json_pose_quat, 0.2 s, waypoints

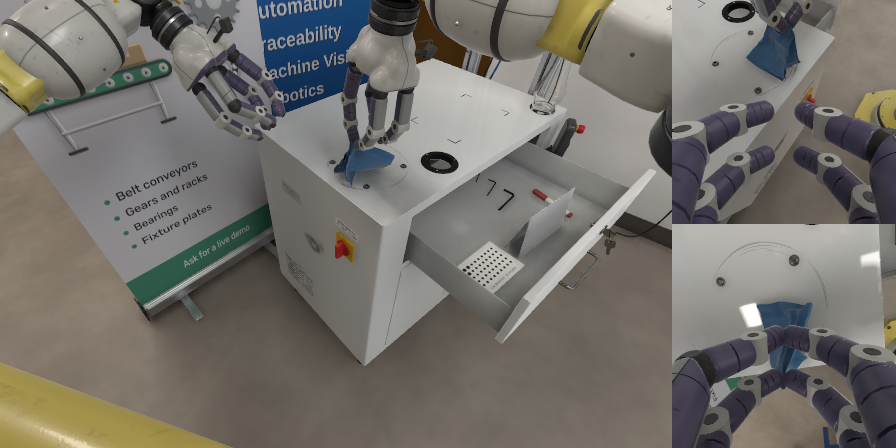R 847 153 972, 9 12 -99, -73 -66 -14, 0, tips 29 -9 233, 29 10 233, -29 12 236, -29 -13 237. L 828 399 981, 0 -71 -71, -100 -1 0, 22, tips 30 24 234, 29 -24 235, -29 -24 235, -29 24 235. Camera 149 23 1401, 67 20 -71, 29 -96 0
{"right": {"position": [0.847, 0.153, 0.972], "rotation": [0.072, -0.912, 0.403, -0.015], "gripper": 0.000, "thumb": [0.029, -0.009, 0.233], "index": [0.029, 0.010, 0.233], "middle": [-0.029, 0.012, 0.236], "ring": [-0.029, -0.013, 0.237]}, "left": {"position": [0.828, 0.399, 0.981], "rotation": [0.271, 0.655, -0.651, 0.272], "gripper": 0.022, "thumb": [0.030, 0.024, 0.234], "index": [0.029, -0.024, 0.235], "middle": [-0.029, -0.024, 0.235], "ring": [-0.029, 0.024, 0.235]}}

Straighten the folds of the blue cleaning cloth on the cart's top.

{"right": {"position": [0.853, 0.160, 0.979], "rotation": [0.083, -0.904, 0.418, -0.023], "thumb": [0.029, 0.006, 0.226], "index": [0.029, -0.013, 0.221], "middle": [-0.029, -0.019, 0.220], "ring": [-0.029, 0.019, 0.220]}, "left": {"index": [0.029, -0.024, 0.234]}}
